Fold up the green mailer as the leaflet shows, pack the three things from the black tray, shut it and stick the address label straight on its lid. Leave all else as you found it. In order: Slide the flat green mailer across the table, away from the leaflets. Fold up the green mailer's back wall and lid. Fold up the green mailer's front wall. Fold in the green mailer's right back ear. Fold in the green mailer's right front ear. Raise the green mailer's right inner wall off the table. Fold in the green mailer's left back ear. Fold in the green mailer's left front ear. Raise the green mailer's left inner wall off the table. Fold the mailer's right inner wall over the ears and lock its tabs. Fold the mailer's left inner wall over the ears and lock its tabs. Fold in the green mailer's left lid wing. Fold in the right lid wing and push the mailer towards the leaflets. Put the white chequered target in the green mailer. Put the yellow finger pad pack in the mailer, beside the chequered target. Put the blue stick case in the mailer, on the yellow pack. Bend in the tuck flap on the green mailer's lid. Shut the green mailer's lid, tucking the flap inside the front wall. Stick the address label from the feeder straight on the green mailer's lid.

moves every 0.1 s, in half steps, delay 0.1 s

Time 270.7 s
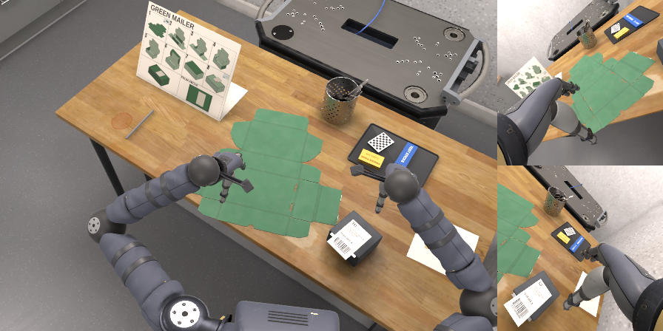C556 R587761401500600500542500591096t515488623i521606624m504606625r487607622l472604602e624746321 L485766411500600500458500409096t515512623i521394624m504394625r488393622l472396602e407759373

hold
E490500
E467502
E442503
E430503
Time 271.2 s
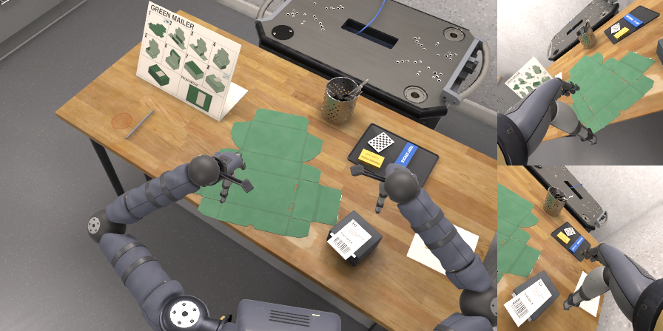C556 R587761401500600500542500591096t515488623i521606624m504606625r487607622l472604602e624746321 L485766411500600500458500409096t515512623i521394624m504394625r488393622l472396602e407759373

E441503
hold
hold
hold
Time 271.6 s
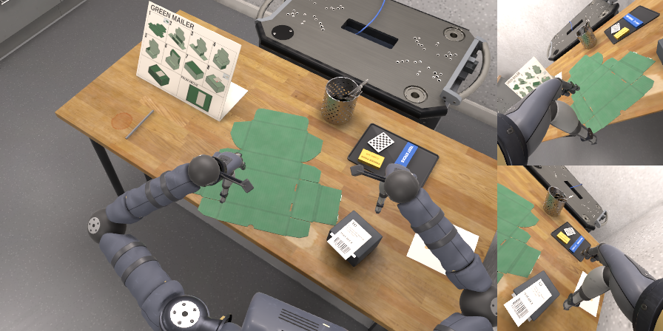C556 R587761401500600500542500591096t515488623i521606624m504606625r487607622l472604602e624746321 L485766411500600500458500409096t515512623i521394624m504394625r488393622l472396602e407759373

hold
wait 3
R500496500 L500496500
R500488500e500488500 L500488500e500488500
R500474500e500474500 L500474500e499474498
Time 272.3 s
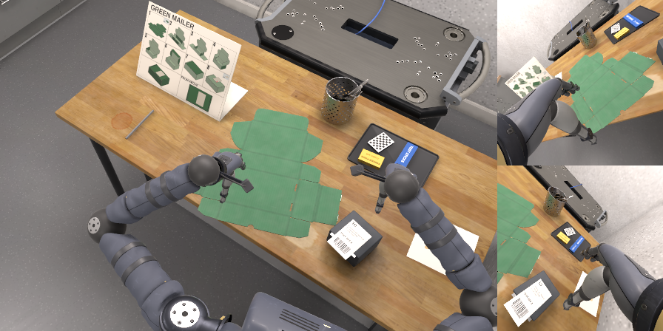C556 R587761401500600500542500591096t515488623i521606624m504606625r487607622l472604602e624746321 L485765411500600500458500409096t515512623i521394624m504394625r488393622l472396602e407759373

R499462498e502462499 L499462498e499460498
R499452498e500454500 L499454498e500452500
R502446499e498450501 L500444500e504452505
R500446500e498452501 L500446500e504456505
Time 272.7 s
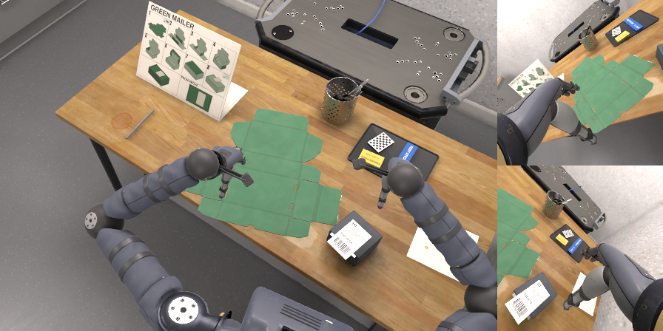C556 R587753401500600500542500591096t515488623i521606624m504606625r487607622l472604602e624738321 L485757411500600500458500409096t515512623i521394624m504394625r488393622l472396602e407751373

R500454500e498456501 L500454500e503458501
R500460500e500460500 L500460500e500460500
R500462500e502462499 L500462500e499460498
R500460500e500458500 L502460499e499458498
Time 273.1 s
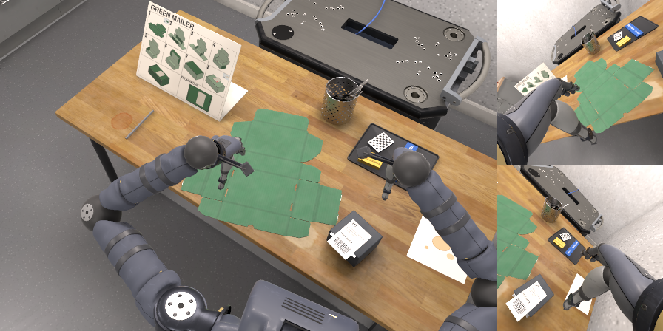C556 R587742401500600500542500591096t515488623i521606624m504606625r487607622l472604602e623728321 L485747411500600500458500409096t515512623i521394624m504394625r487393622l472396602e408741374

R500456500e500456500 L502456499e500456500
R499454498e500454500 L500454500e500456500
R499454498e500456500 L500454500e499456498
R502454499e500456500 L499456498e499454498
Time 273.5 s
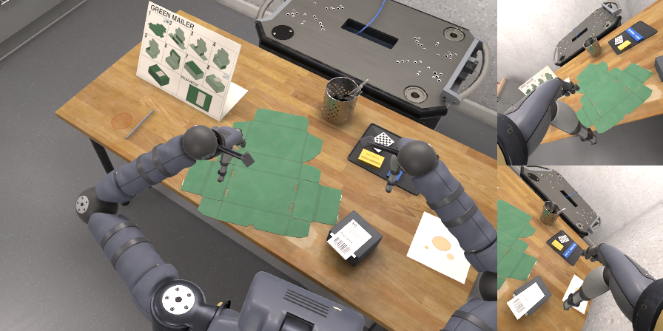C556 R587733401500600500542500591096t515488623i521606624m504606625r487607622l472604602e623718321 L485737411500600500458500409096t515512623i521394624m504394625r488393622l472396602e408732374

R500460500e502458499 L499460498e497456497
R500472500e503464497 L500472500e495460494
R500486500 L500484500e497480497
Le500496500
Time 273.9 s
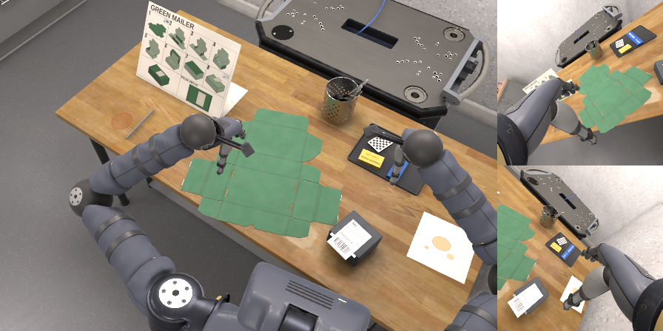C556 R587725401500600500542500591096t515488623i521606624m504606625r487607622l472604602e624709321 L485729411500600500458500409096t515512623i521394624m504394625r488393622l472396602e407722373

hold
hold
hold
hold
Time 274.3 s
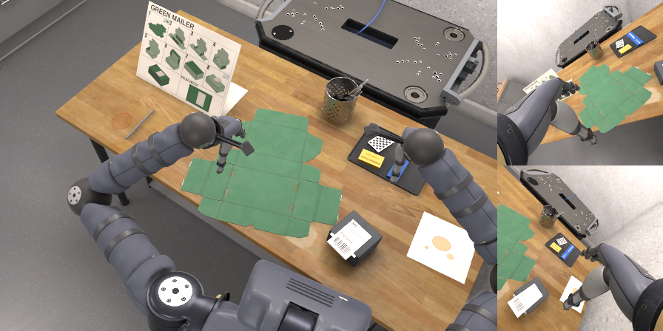C556 R587724401500600500542500591096t515488623i521606624m504606625r487607622l472604602e624709321 L485728411500600500458500409096t515512623i521394624m504394625r488393622l472396602e407722373

B500500502
L500500500 B501500507
B501500515
B502500523
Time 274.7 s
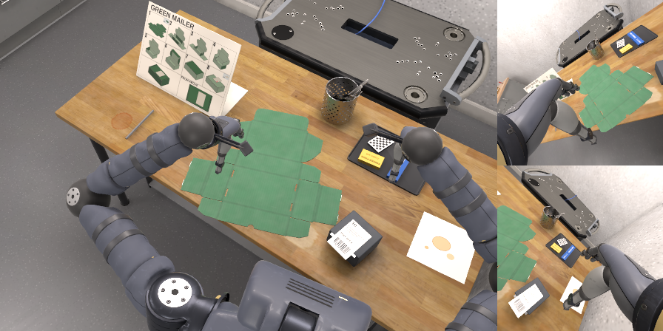C556 R586724402500600500540500591096t515488623i521606624m504606625r487607622l472604602e623709322 L483728410500600500460500409096t515512623i521394624m504394625r488393622l472396602e406722373

B502500530
L496500500 B503500537
R498498501 B503500545
B504500551
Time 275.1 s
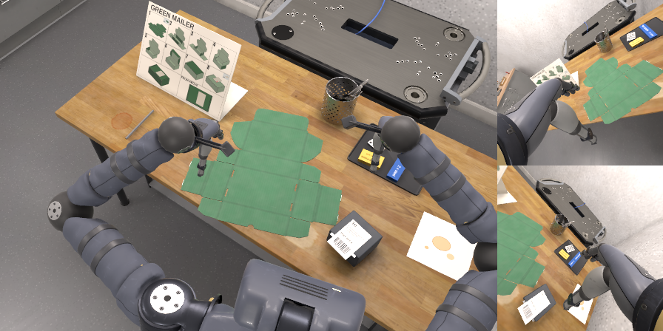C556 R573724410500600500531500595096t515488623i521606624m504606625r487607622l472604602e619709333 L470728409500600500469500405096t515512623i521394624m504394625r488393622l472396602e398722364

B504500557
R498500499 B505500562
R498500498 B505500567
B506500571
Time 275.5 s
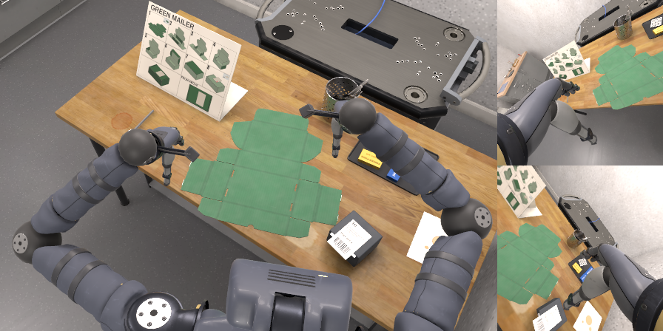C556 R547724422500600500514500599096t515488623i521606624m504606625r487607622l472604602e607708353 L447728402500600500486500401096t515512623i521394624m504394625r488393622l472396602e385722346

R498500500 L498498498 B506500575
B506500578
B506501581
B506501583
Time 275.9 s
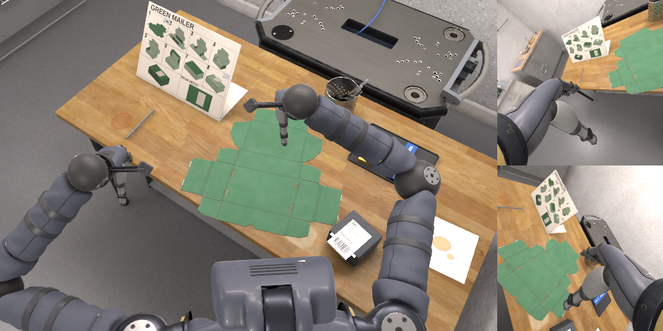C556 R512724430500600500491500600096t515488623i521606624m504606625r487607622l472604602e587708376 L419728387500600500509500400096t515512623i521394624m504394625r488393622l472396602e372722320

R500498498 B506501583
B507501583
B507501582
B506501581
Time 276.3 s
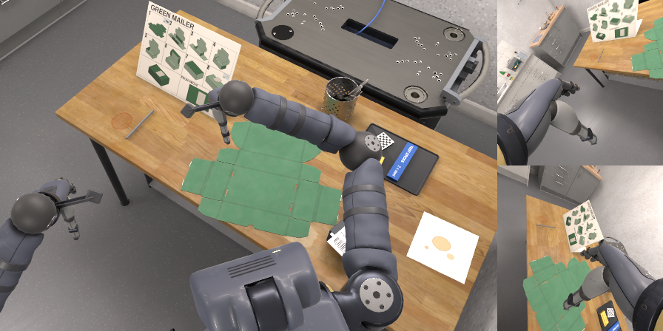C556 R473724429500600500466500594096t515488623i521606624m504606625r487607622l472604602e559708396 L394728365500600500534500406096t515512623i521394624m504394625r487393622l472396602e365722287

B506501579
B506501577
B505501573
B505501568
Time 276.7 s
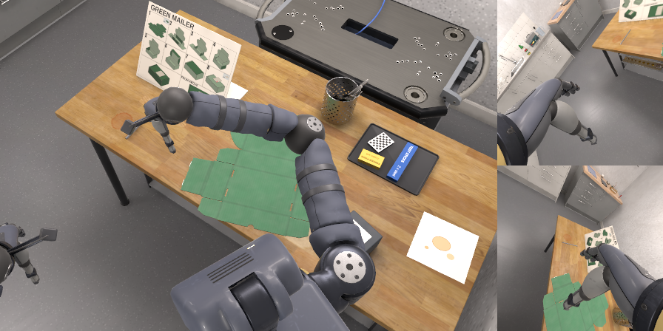C556 R437724420500600500445500583096t515488623i521606624m504606625r487607622l472604602e529708408 L376728338500600500555500417096t515512623i521394624m504394625r488393622l472396602e366722256

B505501563
L502500501 B505500558
B504500553
L501500501 B503500547
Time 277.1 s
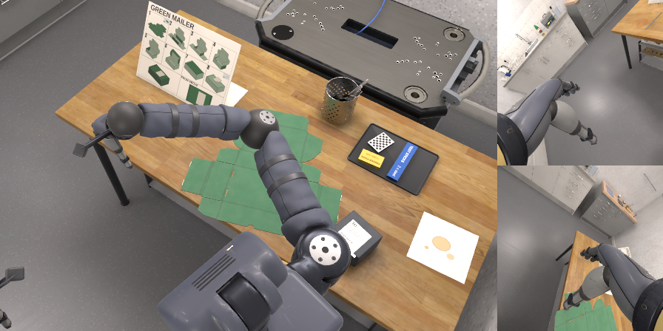C556 R412724406500600500430500572096t515488623i521606624m504606625r487607622l472604602e502708412 L366728315500600500570500429096t515512623i521394624m504394625r488393622l472396602e373722231

B503500540
R504498502 B502500533
B502500526
L503498503 B501500518
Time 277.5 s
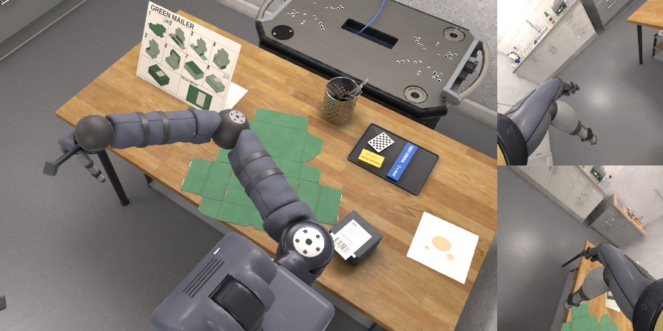C556 R398724396500600500422500563096t515488623i521606624m504606625r487607622l472604602e485708412 L363728299500600500578500437096t515512623i521394624m504394625r487393622l472396602e379722216

R502500503 L501500504 B501500510
B501500503
B506500499
B514500496
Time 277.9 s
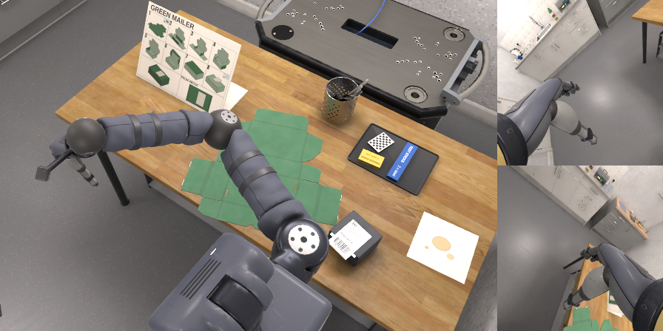C556 R395724394500600500421500561096t515488623i521606624m504606625r487607622l472604602e481708412 L362728296500600500579500439096t515512623i521394624m504394625r488393622l472396602e381722212

B523500493
B531500491
B538500489
B545500488
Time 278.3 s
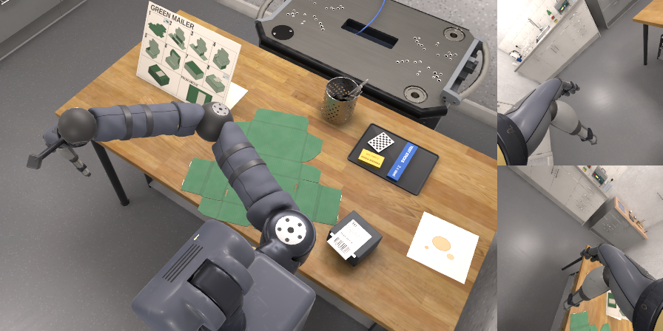C556 R388724402500600500422500562096t515488623i521606624m504606625r487607622l472604602e475708418 L354728305500600500578500438096t515512623i521394624m504394625r488393622l472396602e373722219

B552499486
B557499485
B562499486
B566499486
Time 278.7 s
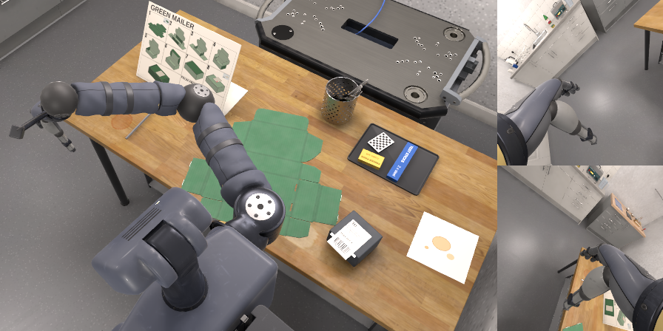C556 R375724421500600500424500565096t515488623i521606624m504606625r487607622l472604602e463708432 L337728326500600500576500435096t515512623i521394624m504394625r488393622l472396602e353722238

B568499484
B569499484
L503498500 B570499484
B570499484
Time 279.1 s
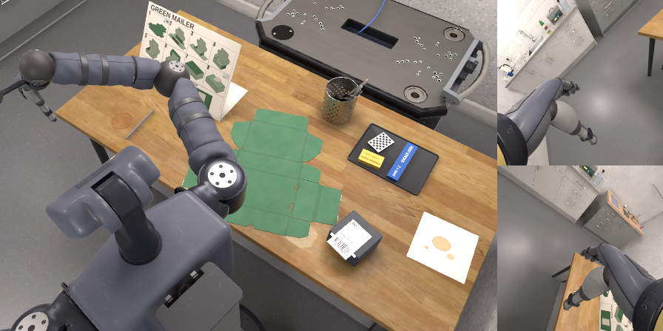C556 R358724446500600500428500569096t515488623i521606624m504606625r487607622l472604602e447709452 L315728353500600500573500431096t515512623i521394624m504394625r487393622l472396602e328722264

B569499484
B567499485
R501500499 B563499485
B558499486
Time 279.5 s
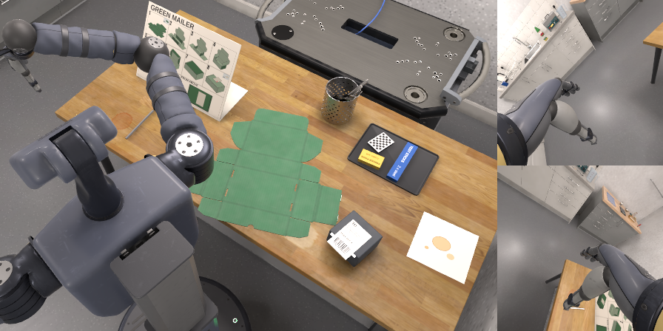C556 R342724472500600500431500572096t515488623i521606624m504606625r487607622l472604602e432708474 L295729381500600500569500428096t515512623i521394624m504394625r488393622l472396602e304722291

B553499488
B547500490
B541500492
B533500492
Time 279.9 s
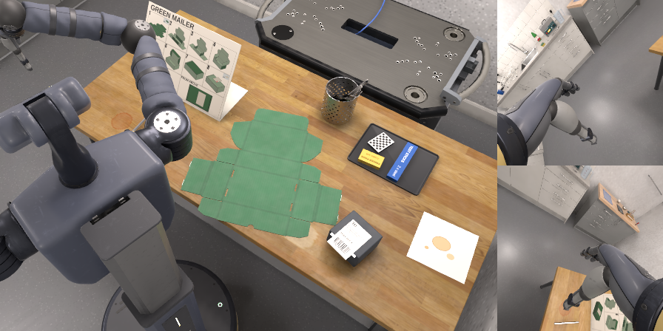C556 R331724492500600500433500575096t515488623i521606624m504606625r487607622l472604602e421709491 L282728402500600500567500425096t515512623i521394624m504394625r488393622l472396602e286722314

B525500493
B517500496
B509500498
B502500497
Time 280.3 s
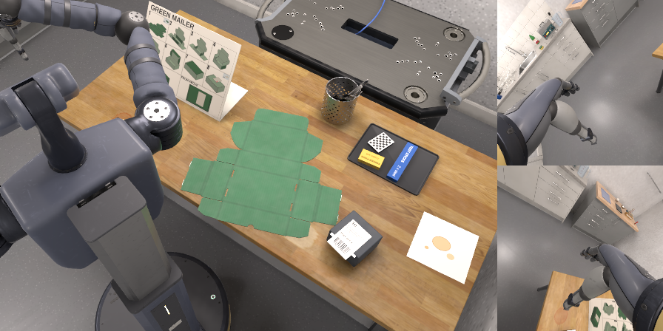C556 R327724501500600500435500576096t515488623i521606624m504606625r487607622l472604602e416709500 L276729412500600500565500424096t515512623i521394624m504394625r488393622l472396602e277722325

B498500493
B497500486
B496500477
R502500504 L502500504 B495500469
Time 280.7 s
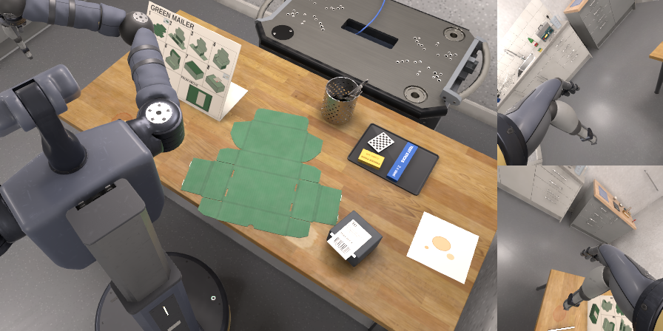C556 R332724502500600500437500578096t515488623i521606624m504606625r487607622l472604602e419709500 L277728415500600500563500422096t515512623i521394624m504394625r487393622l472396602e276722328

L502500504 B494500462
B492500455
B491500448
R504498498 L503498499 B490500443
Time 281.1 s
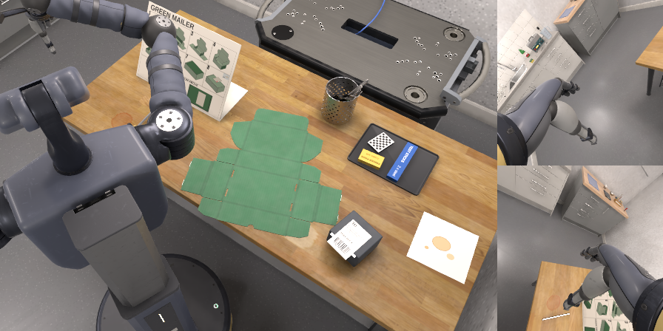C556 R350724509500600500447500585096t515488623i521606624m504606625r487607622l472604602e434709496 L286728429500600500553500415096t515512623i521394624m504394625r488393622l472396602e274722342

R504500500 B490500437
B489501432
B488501428
B488501425
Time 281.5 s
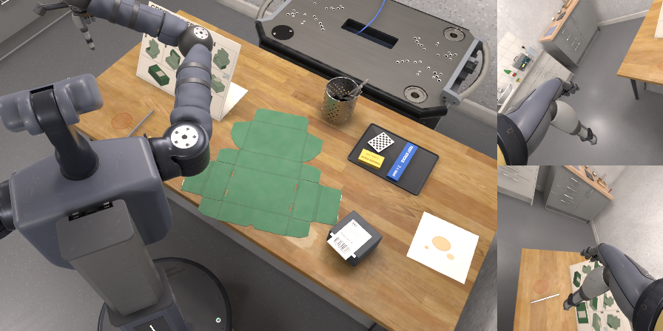C556 R381724514500600500465500594096t515488623i521606624m504606625r487607622l472604602e460709485 L302728449500600500535500406096t515512623i521394624m504394625r488393622l472396602e273722364

B487501422
L500500500 B487501419
B486501418
L502500500 B486501417
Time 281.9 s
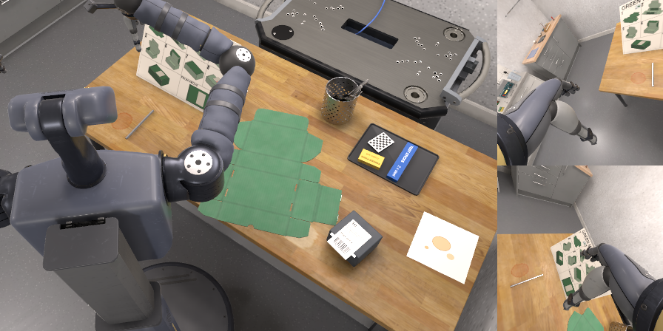C556 R419724512500600500488500599096t515488623i521606624m504606625r487607622l472604602e489709466 L327728468500600500512500401096t515512623i521394624m504394625r487393622l472396602e278722392

B486501417
B487501418
B487501420
R500500500 B487501422
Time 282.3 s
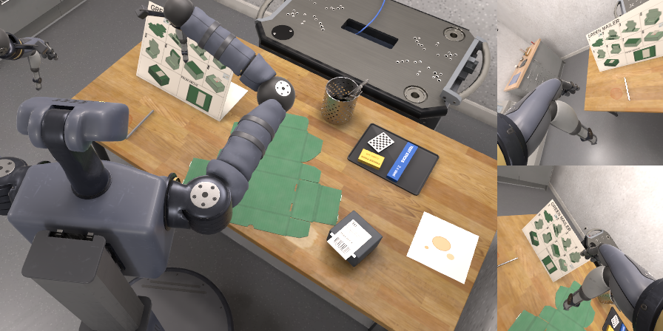C556 R457724500500600500513500599096t515488623i521606624m504606625r487607622l472604602e513709438 L357728481500600500487500401096t515512623i521394624m504394625r488393622l472396602e291722420

B488501424
B488501428
B489501433
L497500499 B490501438
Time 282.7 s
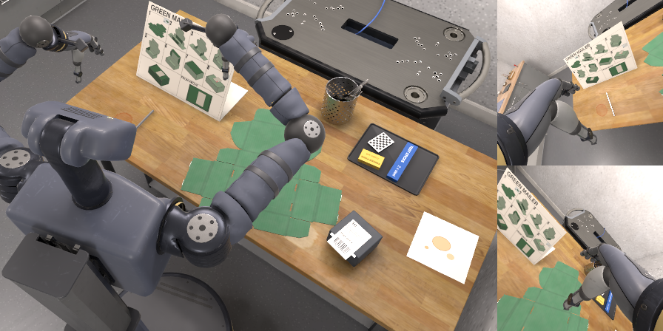C556 R488724482500600500535500593096t515488623i521606624m504606625r487607622l472604602e528709408 L386728486500600500465500406096t515512623i521394624m504394625r488393622l472396602e308722442

B491501443
B491501449
R498500501 B492501456
B494500463
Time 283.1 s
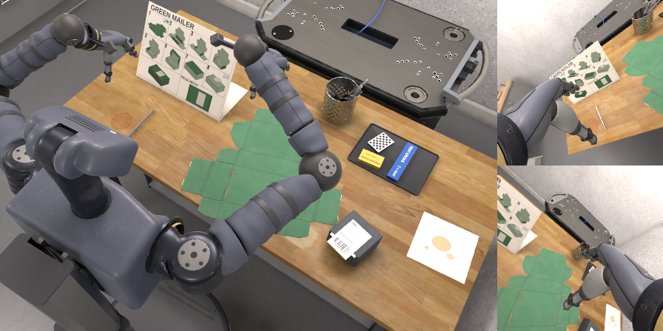C556 R508724464500600500551500586096t515488623i521606624m504606625r487607622l472604602e535709383 L407728485500600500449500414096t515512623i521394624m504394625r488393622l472396602e324722455

R497498502 L497500499 B495500469
L497500502 B496500476
R498500501 B497500484
R497500500 B499500492
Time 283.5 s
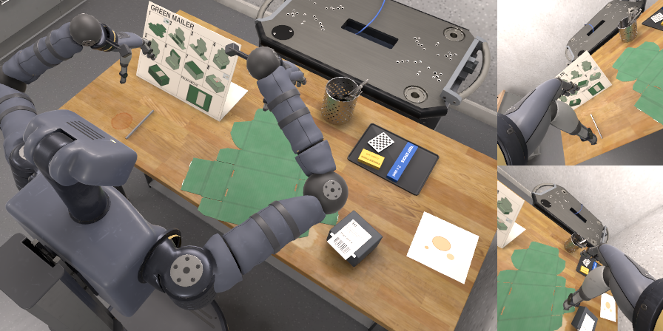C556 R516724454500600500558500581096t515488623i521606624m504606625r487607622l472604602e537709370 L418728483500600500442500418096t515512623i521394624m504394625r488393622l472396602e334722461

hold
L498500501
hold
R500500500
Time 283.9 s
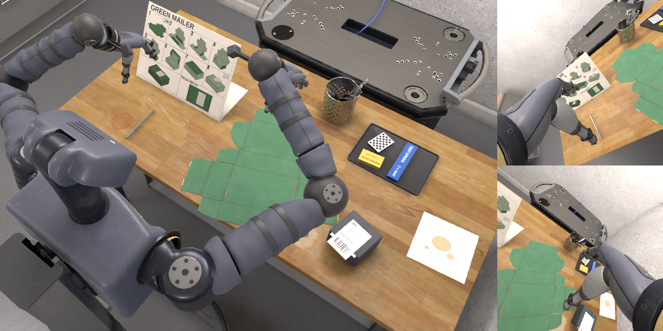C556 R517724453500600500559500581096t515488623i521606624m504606625r487607622l472604602e537709368 L419728483500600500441500419096t515512623i521394624m504394625r488393622l472396602e335722462

hold
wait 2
Lt514508497i501492497m500489498r499489496l498495496
Lt513517492i502494497m500486496r498487495l496496498
Lt513519490i503494497m500486495r497487494l495497498
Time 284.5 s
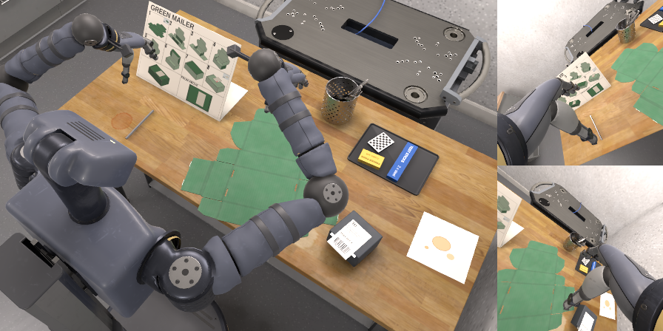C556 R517724453500600500559500581096t515488623i521606624m504606625r487607622l472604602e537709368 L419728483500600500441500419096t519514623i521393624m504391625r487390621l472395602e335722462

Lt512513492i502494498m501486495r497487493l496497498
Lt511506495m501487494r498488492l498496497
Lt514502495i501494497m500487493r499488492l499496497
Lt515504493i501494496m500487492r499489491l499496497
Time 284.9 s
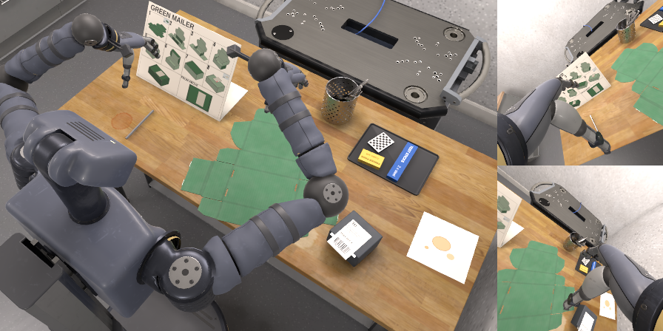C556 R517724453500600500559500581096t515488623i521606624m504606625r487607622l472604602e537709368 L419728483500600500441500419096t537528615i524386621m505371618r484372612l466390599e335722462

Lt512502495i501493496r499490491l499497497
Li500493496m500493496r499492492l499497497
Lt509500497i500491494m500495497l499497497
Lt511499495m500495497r500497497
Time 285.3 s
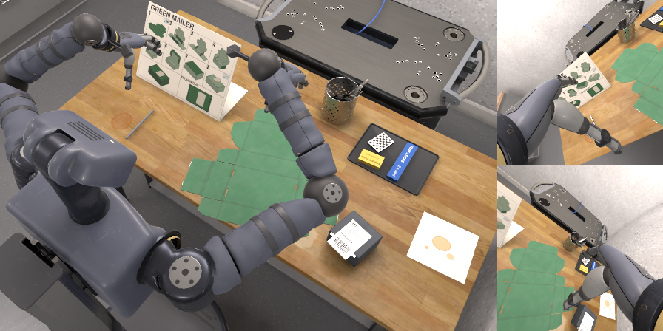C556 R517724453500600500559500581096t515488623i521606624m504606625r487607622l472604602e537709368 L419728483500600500441500419096t552532608i525378616m505358610r483359601l466387597e335722462

Lt513500494i501494495m500496497r500498498
Lt512501493i501492494m500496497l499496497
Rt518509502i501507497m500503500r500501500 Lt510500494i501492493m500496497
Rt548539497i502520490m500516497r499508497l499502499 Lt512503490i501494494m500496497l499497497
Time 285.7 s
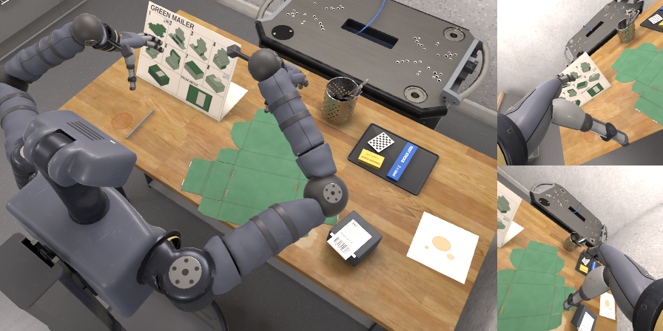C556 R517724453500600500559500581096t515488623i521606624m504606625r487607622l472604602e537709368 L419728483500600500441500419096t568526605i525369609m504352606r482355597l465385595e335722462

Rt558569479i504529482m500529491r498521491l496506496 Lt511503489i501496496m500496497l498497496
Rt535587459i505530476m500537482r497525486l492512490 Lt512502489l498497496
Rt497577456m501529481r496526482l491514488 Lt511502488i500496496l498496495
Rt481548471l492513487 Lt510500489i500496495m500499498l499496495
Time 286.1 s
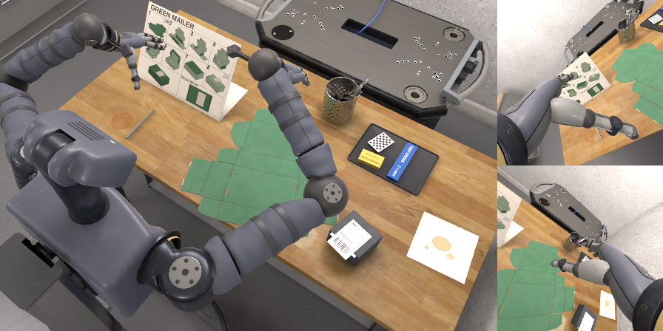C556 R517724453500600500559500581067t578554605i525634607m504637616r485627613l468610599e537709368 L419728483500600500441500419096t583524595i526363604m504346602r482355597l463381590e335722462

Rt483522486m500506493r498509491 Lt509502487i500496495m500498497
Rt490508496r499504495 Lt509500488m500497496
R503506498t494503499l499502497 L503506498t507498491i500496495
R518540487494494505500l500501499 L519538486494496505500t507497492
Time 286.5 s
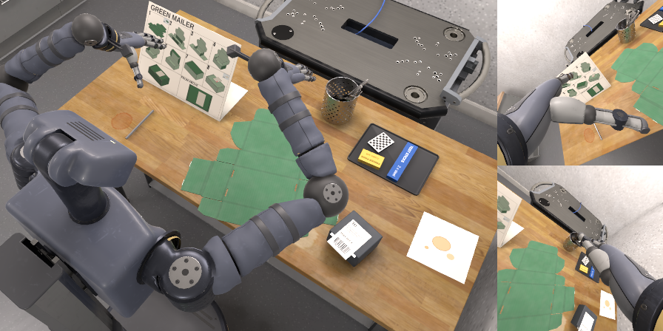C556 R517724453500600500559500581029t559602574i526640601m504653602r482644599l460622587e537709368 L419728483500600500441500419096t597522581i526361602m504346602r482355597l462377585e335722462

R534576478487488509500l500501498 L537572473487492509500t507497491i501496495
R545596473484486509500t501500500l500501499 L550588467485492511500t506497492i501496495
R546596472484486509500t501500500 L550590467484492509500t507496489
R541594471484486509500l500502498 L544590466484490509500t507496488i500496495
